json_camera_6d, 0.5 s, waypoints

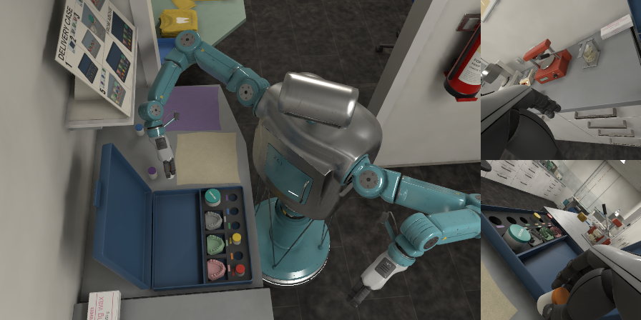R -254 33 1574, 3 68 73, 31 69 -65, 22, tips 16 29 124, 22 64 125, 3 67 125. L 323 322 1133, -4 54 84, 71 -58 40, 96, tips 15 12 123, 21 -106 124, 4 -106 125. Base. Camera 1454, 4 -54 -84
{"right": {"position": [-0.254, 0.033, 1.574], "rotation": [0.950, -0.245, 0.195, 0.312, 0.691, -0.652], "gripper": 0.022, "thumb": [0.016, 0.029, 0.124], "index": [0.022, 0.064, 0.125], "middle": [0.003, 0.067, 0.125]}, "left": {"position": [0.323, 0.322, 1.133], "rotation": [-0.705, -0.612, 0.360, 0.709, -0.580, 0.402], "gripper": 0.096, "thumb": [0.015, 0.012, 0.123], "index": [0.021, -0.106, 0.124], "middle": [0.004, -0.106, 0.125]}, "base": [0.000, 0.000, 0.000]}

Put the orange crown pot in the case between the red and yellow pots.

{"right": {"position": [-0.136, 0.150, 1.493], "rotation": [0.766, -0.524, 0.373, 0.643, 0.628, -0.438], "gripper": 0.007, "thumb": [0.016, 0.037, 0.122], "index": [0.021, 0.061, 0.124], "middle": [0.004, 0.062, 0.123]}, "left": {"position": [0.323, 0.322, 1.133], "rotation": [-0.705, -0.612, 0.360, 0.709, -0.580, 0.402], "gripper": 0.096, "thumb": [0.015, 0.012, 0.123], "index": [0.021, -0.106, 0.124], "middle": [0.004, -0.106, 0.125]}, "base": [0.000, 0.000, 0.000]}
